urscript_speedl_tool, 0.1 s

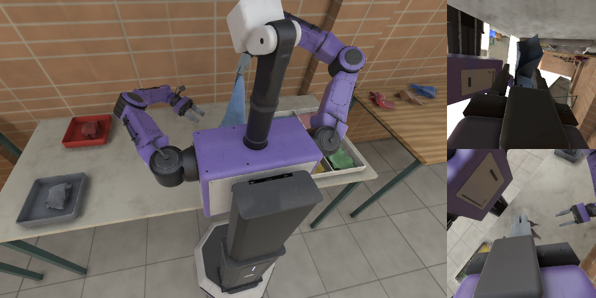R 76 398 729, -39 71 -59, -84 0 55, 2. L -102 688 799, 84 35 -41, 44 -1 90, 49. Base. Camera 1667, 2 76 65, 100 -3 0

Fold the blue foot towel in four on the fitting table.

speedl(in_tool([0.000, 0.000, 0.000, 0.00, 0.00, 0.00]), a=5) # right
rq_move(255) # right
speedl(in_tool([-0.020, -0.002, 0.087, 0.00, 0.00, 0.00]), a=5) # left
rq_move(114) # left
set_base([0.000, 0.000, 0.00])
